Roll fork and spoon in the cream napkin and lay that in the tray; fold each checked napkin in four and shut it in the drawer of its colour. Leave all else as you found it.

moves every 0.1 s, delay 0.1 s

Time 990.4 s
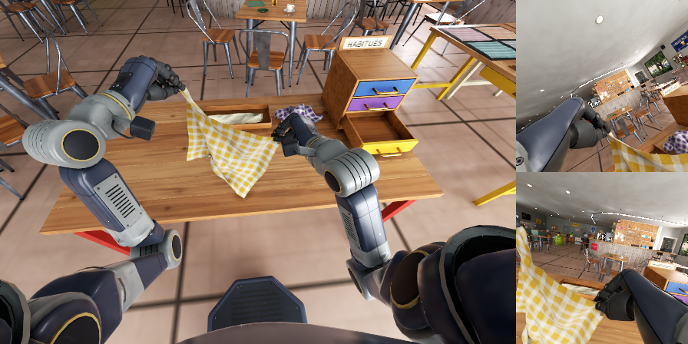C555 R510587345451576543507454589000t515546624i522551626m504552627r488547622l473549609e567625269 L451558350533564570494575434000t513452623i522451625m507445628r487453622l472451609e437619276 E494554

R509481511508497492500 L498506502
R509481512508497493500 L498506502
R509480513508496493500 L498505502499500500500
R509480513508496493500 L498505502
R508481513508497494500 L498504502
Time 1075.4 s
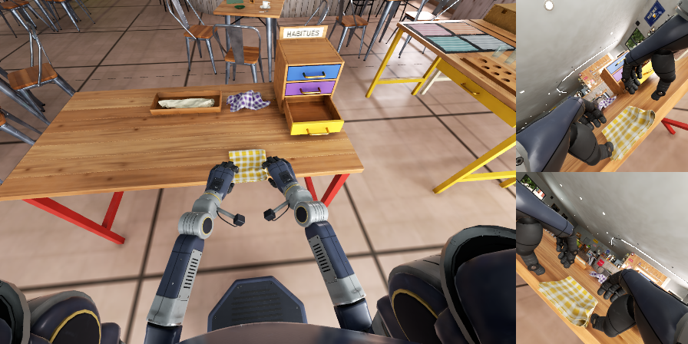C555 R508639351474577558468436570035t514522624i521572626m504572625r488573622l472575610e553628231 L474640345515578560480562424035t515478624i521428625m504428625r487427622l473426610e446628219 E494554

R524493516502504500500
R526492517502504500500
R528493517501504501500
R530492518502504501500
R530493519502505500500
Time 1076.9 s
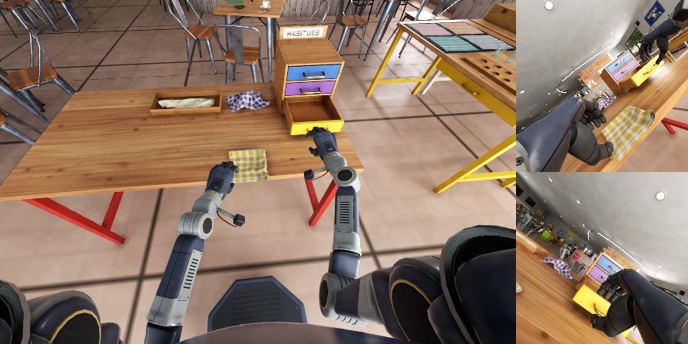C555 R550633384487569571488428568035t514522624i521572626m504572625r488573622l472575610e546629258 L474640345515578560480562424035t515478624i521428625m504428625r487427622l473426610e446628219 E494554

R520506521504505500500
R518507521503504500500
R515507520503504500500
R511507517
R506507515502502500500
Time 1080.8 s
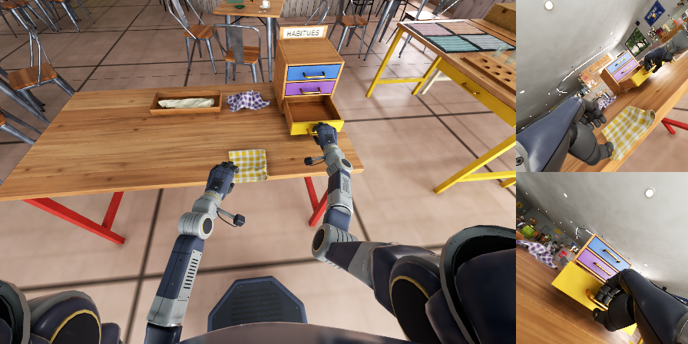C555 R560647409493564576494423564011t515533624i521559625m504561625r488560622l473563610e545622281 L474640345515578560480562424035t515478624i521428625m504428625r487427622l473426610e446628219 E494554

Rt500503500i500495500m500495500r500495500l500494500
Rt499496501i500496500m500496500r500495500l500494500
Ri500495500m500495500r500494500l500494499
Rt500497500i500496500m500495500r500499500
Rt500502500i500499500m501500500r500498499l500497500
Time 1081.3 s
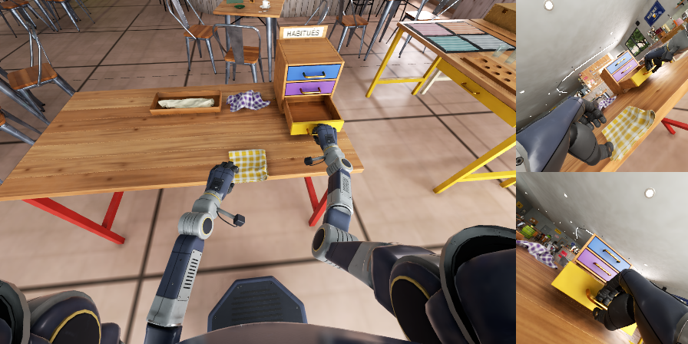C555 R560646409493564576494423564005t515533624i521553626m504553625r487555623l473554609e545622281 L474640345515578560480562424035t515478624i521428625m504428625r487427622l473426610e446628219 E494554

Rt501511497i499496498m500500499r500497499l500497500
Rt502518494i499492496m500498498r500497499
Rt502520492i499490495m500496497r501496498
Rt502518493m500496498r501495498
Ri499491496l501498499
Rr500496498
R500498497
R500499496
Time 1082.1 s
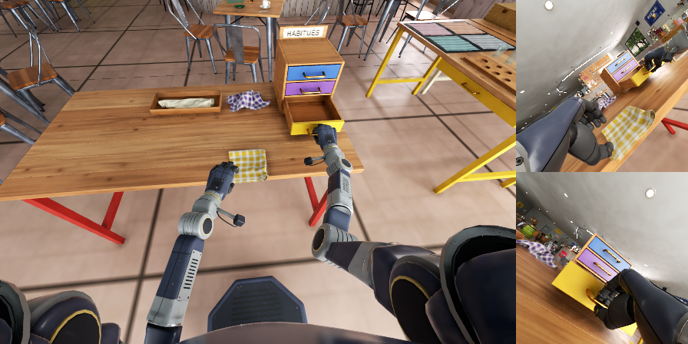C555 R560647409493564576494423564000t515538623i521551624m504552624r487554622l472552609e545622281 L474640344515578560480562424035t515478624i521428625m504428625r487427622l473426610e446628218 E494554

R500498494
R501498492
R501498491
R501498490
R500498491
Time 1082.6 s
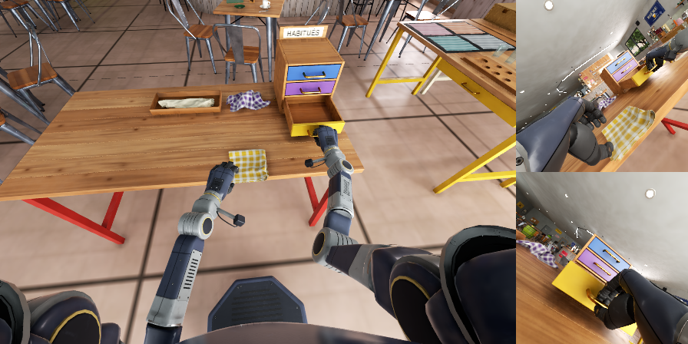C555 R560647406493564576493423564000t515538623i520551624m504552624r487554622l472552609e545624277 L474640344515578560480562424035t515478624i521428625m504428625r487427622l473426610e446628218 E494554

R500498492
R500498494
R500498494
hold
hold
R500498495t501508497i500495498m500498499r501497499l500499500
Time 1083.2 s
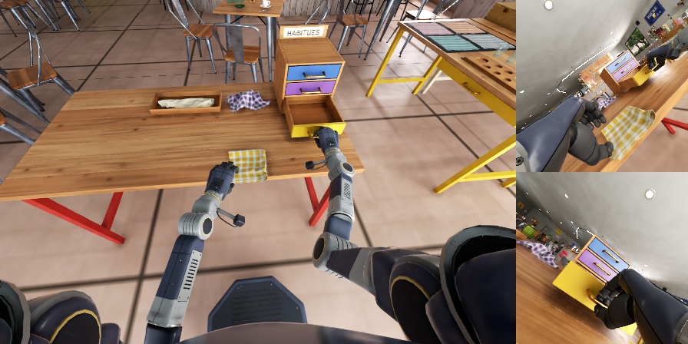C555 R560647404493564576493423564000t515539623i521552625m504553624r487555622l472553609e545624275 L474640344515578560480562424035t515478624i521428625m504428625r487427622l473426610e446627218 E494554

R500498496t500499500i500499500m500499500r500499500l500499500
R500498497t500498500i500501500m500501500r500501500l500502500
R500498498t500500499l500501500 L499499499
R500499499t500500499i500501499m500501499r500501499l500502500
R500499500t500501500i500499499
R500497498t500491501i500511500m500510500r500508499l500510500
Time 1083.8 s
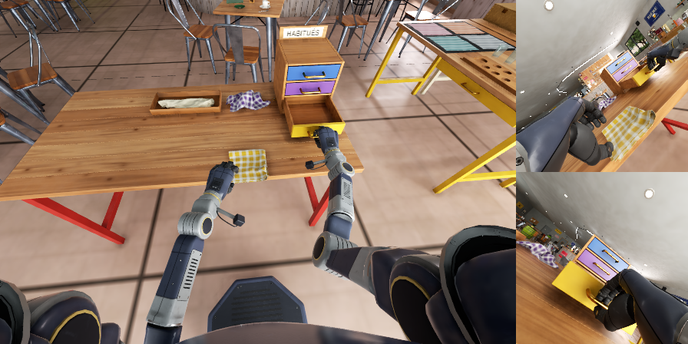C555 R560647405493564576494423564004t515536623i521554625m503555624r487557622l472555609e545624277 L474640345515578560480562425035t515478624i521428625m504428625r487427622l473426610e446628219 E494554

R500494495r501509499l500506499
R500491492t500483500i500517500m501516500r501513500l500515500
R500489489t500491500i500510500m501510500r501510500l500512500
R500488487l500510500
R501488486t500500501m500502501r500503500l500505500
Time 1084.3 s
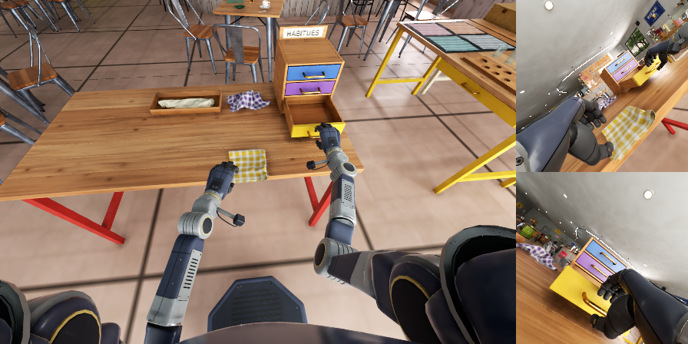C555 R561642401493564576494423564035t515521624i521572625m504572625r488572621l472572609e546626272 L474640345515578560480562424035t515478624i521428625m504428625r487427622l473426610e446628219 E494554

R502488485
R500489485t500499500i500501500m500501500r500501500l500502500
R497492485499499500500t500499500m500501500
R494493485i500502501r500501500l500502500
R490493484498499500500t500499500m500501500r500501500
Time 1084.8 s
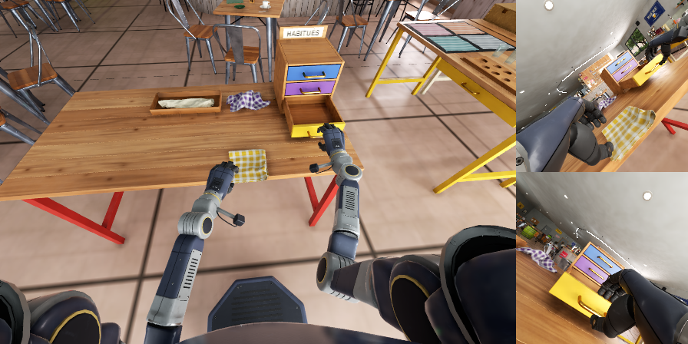C555 R560637393492565576494424565038t515520624i521573625m504573625r488574621l472575609e546628264 L474640345515578560480562424035t515478624i521428625m504428625r487427622l473426610e446628219 E494554

R484493482497498500500t500499500m500501500r500502500l500502500
R479493480496497499500i500501500m500501500
R476494480496496499500t500498500m500502500
R473495480496496500500r500501500l500501500
R471495480496496500500i500502500r500501500l500501500
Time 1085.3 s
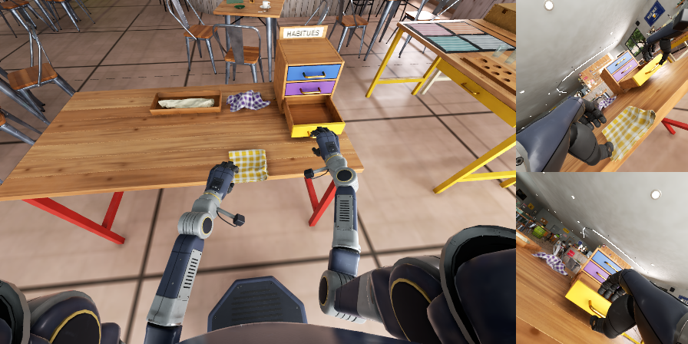C555 R549635382489570570489429569041t515519624i521575626m504575625r488575621l472577609e546630254 L474640345515578560480562424035t515478624i521428625m504428625r487427622l473426610e446628219 E494554

R471495479496496499500m500501500l500501500
R472496479497496500500t500499500m500501500r500502500l500502500
R473497479497496500500m500501500r500501500
R474498479498496500500t500498500i500501500m500501500r500501500
R474500480499496500500
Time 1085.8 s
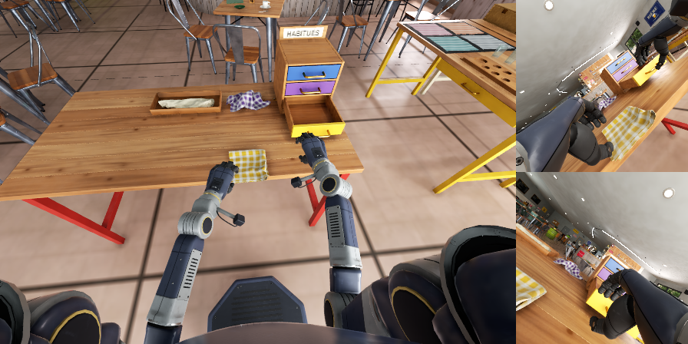C555 R534633371485574565484433572044t515517624i521576626m504577625r488577621l473580609e548630244 L474640345515578560480562424035t515478624i521428625m504428625r487427622l473426610e446628219 E494554

R474501480500495500500m500501500r500501500l500501500
R474503479500495500500
R473505478500495500500i500501500m500501500r500501500
R472506477500494500500
R473507477500494500500t501499500m500501500r500501500l500501500
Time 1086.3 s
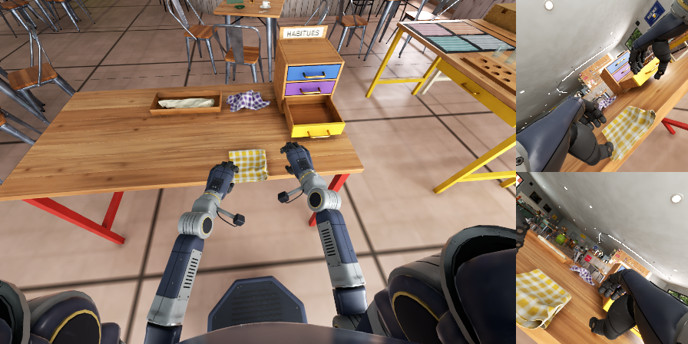C555 R519636360479574564477433571046t514516624i521578626m504578625r488578621l473580609e552629234 L474640345515578560480562424035t515478624i521428625m504428625r487427622l473426610e446628219 E494554

R473507478500494500500
R474508480500494500500i500501500m500501500r500501500
R477508482500495500500t500499500
R480507483500496500500t500499500m500501500r500501500l500501500
R485505486500497500500
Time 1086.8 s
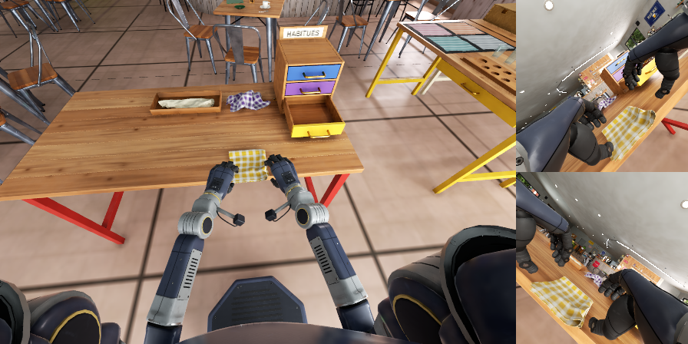C555 R506640349473574561470433568048t515515624i521579626m504579625r487579621l473581609e555627228 L474640345515578560480562424035t515478624i521428625m504428625r487427622l473426610e446628219 E494554

R488503489500497501500
R493501494
hold
hold
hold
R501505499501499500500t500499500i500501500r500501500 L500505498501500499500t500502500i500498500m500498500r500498499l500498500
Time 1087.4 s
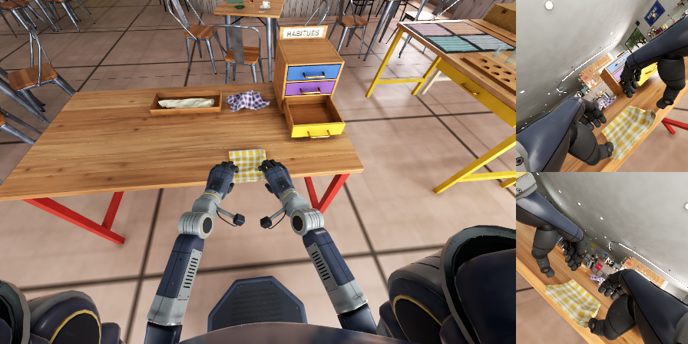C555 R503641347471574561469433567049t515515624i521579626m504579625r487580621l473582609e556626227 L474640345515578560480562424035t515478624i521428625m504428625r487427622l473426610e446628219 E494554

R502512500i500502500m500501500l500501500 L501512498503500499500t500504500i500496500m500496500r500496499l500496500
R502517500502500501500 L502518499504501499500
R502519501502500501500t500498500m500501500r500501500 L501520499504501499500t501504500i500497500m500497500r500497500l500496500
R502517500t500499500 L500517499503500499500t501503500i500498500m500498500r500498500
R502513500501500500500t500499500 L500513499502500499500m500498500
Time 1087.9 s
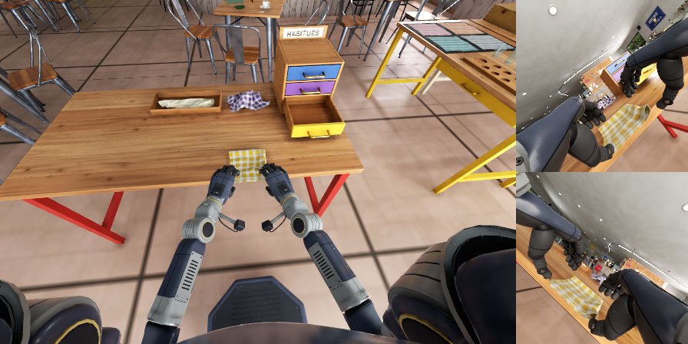C555 R503649347470572562469431565052t515513624i521580626m504580625r487581621l473583609e563626230 L475648345517575564480567428044t515482624i521423625m504423625r487423621l473421610e442627218 E494554

R503511500502500501500 L500512499502500499500i500499500
R502510500t500499500i500501500m500501500r500501500l500501500 L500512499502500500500t500503500i500497500m500498500r500497500l500498500
R501511500501500501500 L499512499502500500500m500498500
R502513501502500500500 L500513499503501499500i500498500
R501513501502499500500 L501513499t500503500i500498500m500497500r500498500l500497499
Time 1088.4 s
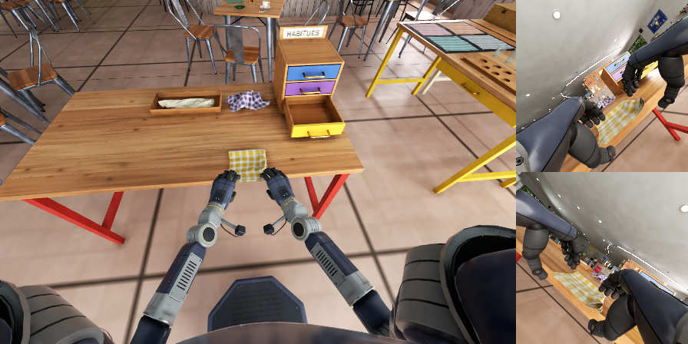C555 R504655348469571564469429564053t515513624i521581626m504581625r487582621l473584609e571625235 L474655345518572567481570431050t515486624i521420625m504421625r487420621l472418610e432627221 E494554

R501511501 L501511499502500500500t500502500m500498500
R501508502 L499508500502500500500l500498500e491499507
R501504505 L500505503e494500508
R499502509 L500502508e500502509
R498501513 L499501513
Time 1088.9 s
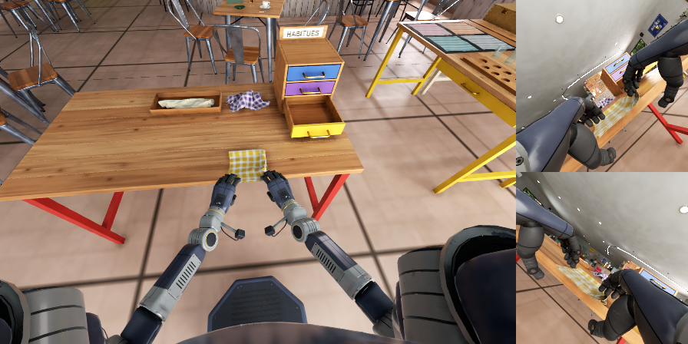C555 R505660350468570564469428562054t515512624i521581626m504581625r487582621l473584609e572626240 L475660346519570569481572433054t515488624i521419625m504419625r487418621l472416609e429627225 E494554

R498501516 L499501515
R499501517 L499501516
R499500516 L499501516
R499500513 L499500513
R499501508t500502500i500499500r500498500l500497500 L498501508t500498500i500501500r500503500l500503500
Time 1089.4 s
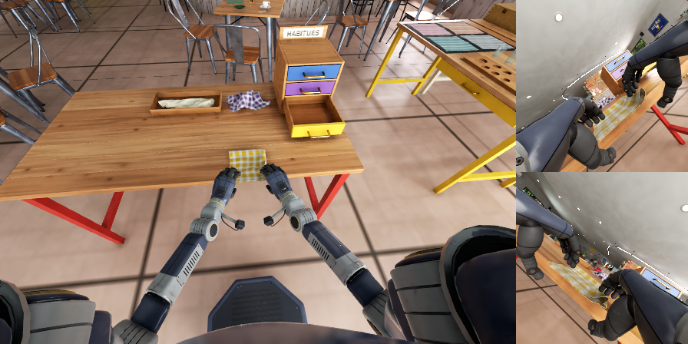C555 R504660359468570564469429563054t515512624i521581626m504581625r487582621l473584609e569627247 L474661355519570569481571433054t515488624i521419625m504419625r487418621l472416609e432629232 E494554

R500502504t500507500i500497500m500498500 L499501504t500492500i500504500m500502500
R500502501t500505500i500495500m500495500r500495500l500497500 L500502502t500494500i500505500m500505500r500505500l500503500
R499503500t500501500i500499500m500498500r500495500l500496500 L501502501500500500500i500505500r500504500l500503500
R499504500t500508499i500495499m500497499r500494500l500494500 L501503501499500500500t500497500i500505500m500505500r500505500l500504500
R499504500499500500500t500503500i500495500m500495500l500497500 L501504500t500497500i500505500m500505500r500505500
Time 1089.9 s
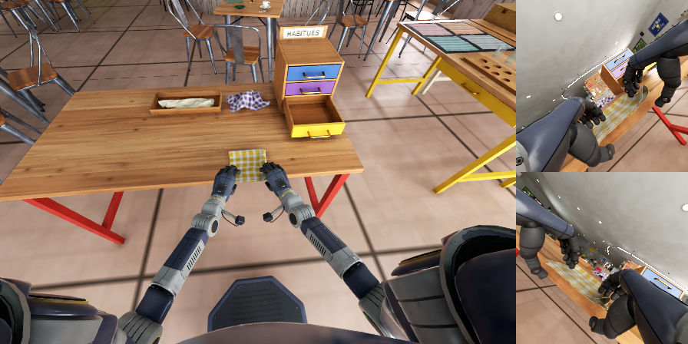C555 R504662361468570564469428562046t515517624i521578626m504578625r487577621l473579609e569627249 L474662357519570569481571433043t515482624i521424625m504423625r487424621l472420610e432629234 E494554

R498503500t500506499i500495499m500498499r500496500l500496500 L501503500t500497500i500505500m500505500r500505500l500504500
R499502500t500498500i500499500m500500501r500499500l499500500 L501501500t500497500i500505500m500505500r500504500l500504500
Rt500499500i500499500m500498500r500496500l499496500 L501501499499500501500t500496500m500504500r500503500l500504500
R500500499t501510498i500494499m500496499r500496500l500496500 Lm500503500l500504500
Rt500503501i500496500m500496500r500496500 L500500499500500500500t500495499i500504499r500506500l500508500
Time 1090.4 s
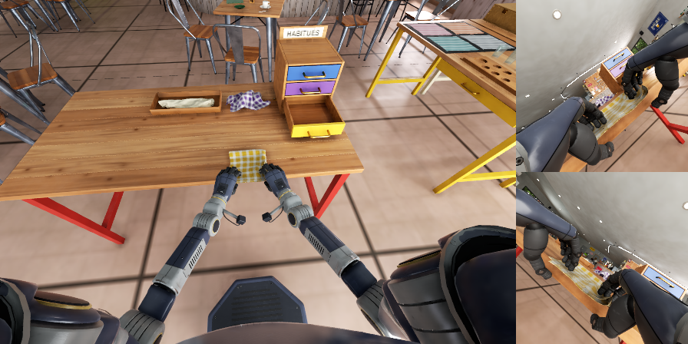C555 R503664361468570564469429563038t515521624i521573625m504575625r487571621l472574609e568627249 L475663358519571568481570432033t515477624i521430626m504429625r487430621l472426610e433629234 E494554

R500499498t500502500i500496500m500496500r500497500l500497500 L500500498t499500500i500502500m500501500r500503500l500504500
R500499497t499500501i500496500m500497501r500495500l500495500 L500499498501500500500t500497500i500505500m500506500r500504500l500505500
R499498496501500500500t500503500i500495500m500495500r500496500 L500498497t500497501
R499497495502500501500i500495500m500490500r500495500l500495500 L501498496502500500500i500506500m500506500r500504500l500504500
R499497495502500501500t500503500i500495500m500495500r500496500l500496500 L501498496502500499500t500496500i500506500m500507499
